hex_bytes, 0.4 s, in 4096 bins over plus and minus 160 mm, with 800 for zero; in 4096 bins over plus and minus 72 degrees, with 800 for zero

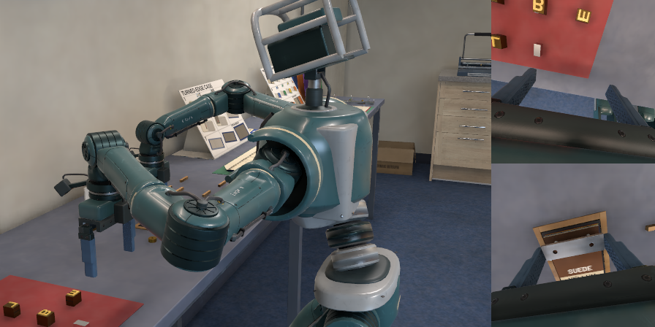R -249 516 1442, 1 100 0, 36 0 93, 89. L -251 442 959, 0 100 0, 38 0 93, 109. Base. Camera 557, 0 26 97, 100 0 0

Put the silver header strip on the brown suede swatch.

82F7FE8608008008004D0800800800800800800027800800800
